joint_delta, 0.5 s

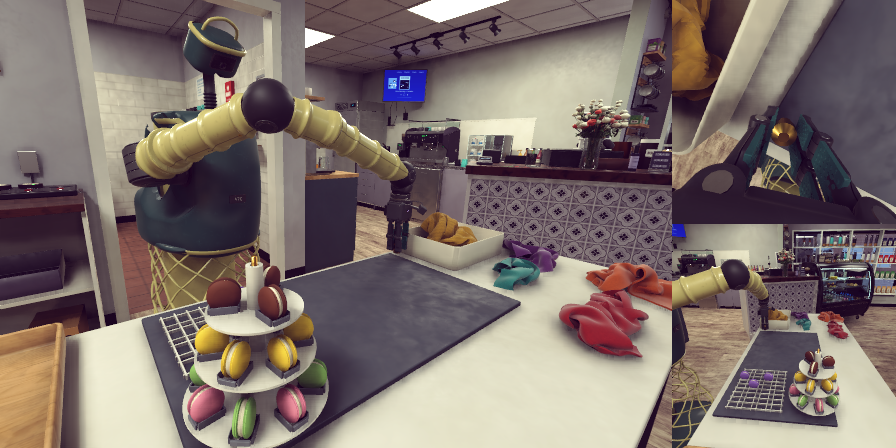R joints 109 -8 67 84 113 68 79, 640 327 858, 0 0 -100, 9 -100 0, 27. Torso joints 556. Camera 1190 -568 1180, -66 71 -24, 73 68 2

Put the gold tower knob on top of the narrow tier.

R514505512502511514497473
